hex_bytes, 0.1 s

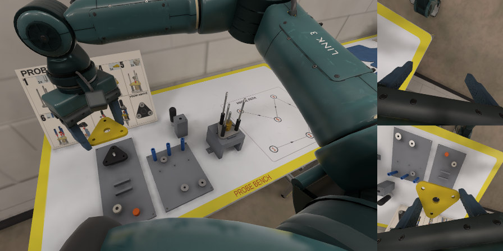R -189 286 261, -1 100 0, -56 -1 -83, 76. L -433 388 -14, 1 100 0, -74 1 -68, 110. Base. Head -26 46. Camera 1354, 0 72 70, 100 0 0

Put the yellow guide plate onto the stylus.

8817277EA80E8097FF662800800800800800800000800800800800800
